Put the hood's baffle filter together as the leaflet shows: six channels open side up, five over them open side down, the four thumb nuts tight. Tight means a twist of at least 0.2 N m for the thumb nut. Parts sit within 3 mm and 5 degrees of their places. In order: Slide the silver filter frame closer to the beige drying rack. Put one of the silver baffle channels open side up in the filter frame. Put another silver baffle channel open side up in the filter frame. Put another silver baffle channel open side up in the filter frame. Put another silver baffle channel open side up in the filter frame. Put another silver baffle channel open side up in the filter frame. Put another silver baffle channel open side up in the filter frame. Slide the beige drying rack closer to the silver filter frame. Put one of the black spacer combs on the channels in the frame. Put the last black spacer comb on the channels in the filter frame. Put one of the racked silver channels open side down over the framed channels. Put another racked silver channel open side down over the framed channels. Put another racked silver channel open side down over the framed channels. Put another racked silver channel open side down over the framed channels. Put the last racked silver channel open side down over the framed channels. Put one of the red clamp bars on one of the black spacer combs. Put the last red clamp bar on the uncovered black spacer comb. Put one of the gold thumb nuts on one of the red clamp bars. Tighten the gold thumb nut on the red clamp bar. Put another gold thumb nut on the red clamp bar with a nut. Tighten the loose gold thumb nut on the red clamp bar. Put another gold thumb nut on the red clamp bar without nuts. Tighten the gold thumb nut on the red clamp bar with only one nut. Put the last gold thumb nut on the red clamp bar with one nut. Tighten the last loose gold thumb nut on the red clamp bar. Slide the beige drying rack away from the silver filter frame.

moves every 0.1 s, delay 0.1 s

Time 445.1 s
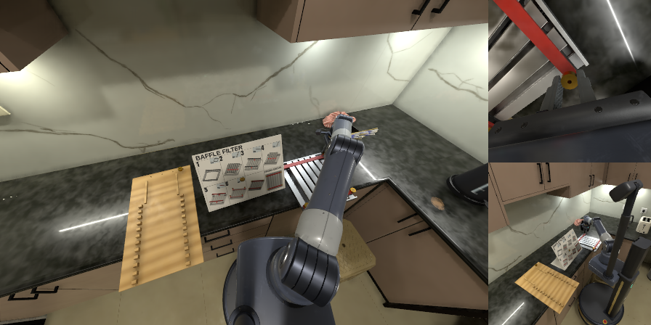C551 R620682411500600500507500600025e582598340 E500552

R500501499
hold
hold
R500501499
R500504499500504500500
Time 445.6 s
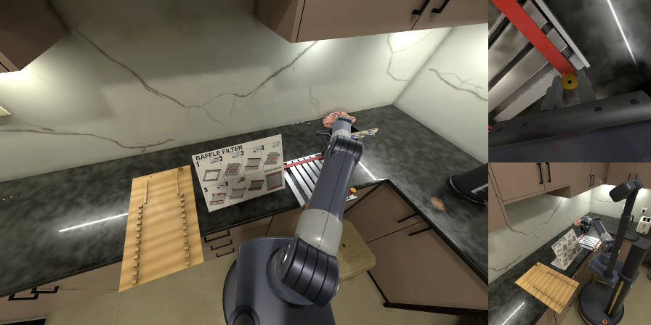C551 R620683411500600500507500600025e582598340 E500552

R500504499500522500500
R499501499500542500500
R499502499500552500500
R499502499500554500500
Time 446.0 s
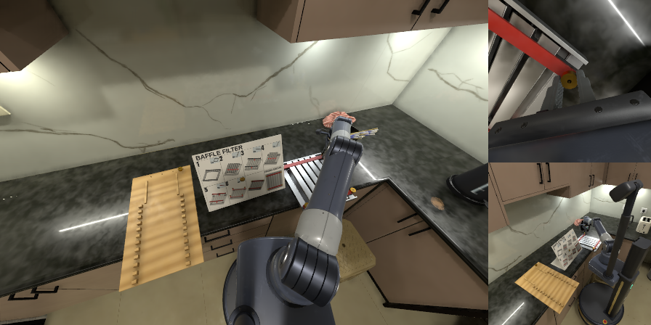C551 R620684411500600500529500596024e582599340 E500552

R499502499500554500500
R499502499500554500500
R499502499500555500500
R500502499500554500500
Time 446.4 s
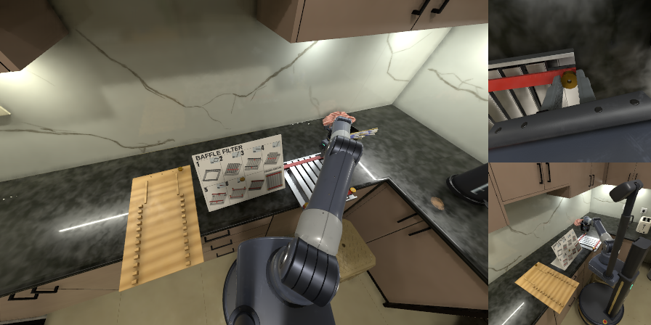C551 R620684411500600500594500535024e582599340 E500552

R500502499500554500500
R500502499500553500500
R500502500500555500500
R500501500500554500500
